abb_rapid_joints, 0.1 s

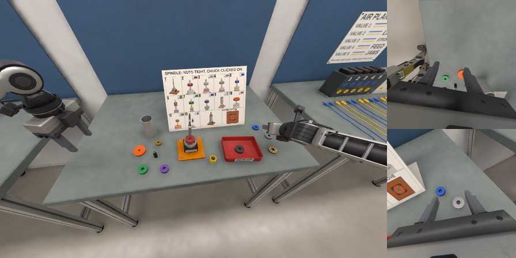R joints 54 67 -79 100 19 -43 -104, 549 -375 75, 76 -13 -64, -17 -99 0, 63. L joints 113 76 -116 110 93 -85 117, 388 371 181, 0 0 -100, 99 -10 0, 58. Torso joints 485. Base. Head 0 46. Camera 120 0 509, 70 0 -72, 0 -100 0
T_ROB_R: MoveAbsJ [53.5,66.8,-79.1,100.3,19.5,-43.5,-104.4], vmax, fine, tool0;
T_ROB_R: g_MoveTo 62.7;
T_ROB_L: MoveAbsJ [112.5,76.3,-115.7,110.0,93.5,-84.8,116.6], vmax, fine, tool0;
T_ROB_L: g_MoveTo 57.7;
Set_torso [485.1];
Set_base [0.0,0.0,0.0];
Set_head [0.0,46.0];

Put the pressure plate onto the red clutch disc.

T_ROB_R: MoveAbsJ [51.7,65.5,-79.1,95.5,17.5,-40.3,-102.8], vmax, fine, tool0;
T_ROB_L: MoveAbsJ [112.5,76.3,-115.7,110.0,93.5,-84.8,116.5], vmax, fine, tool0;
Set_head [-0.1,45.9];
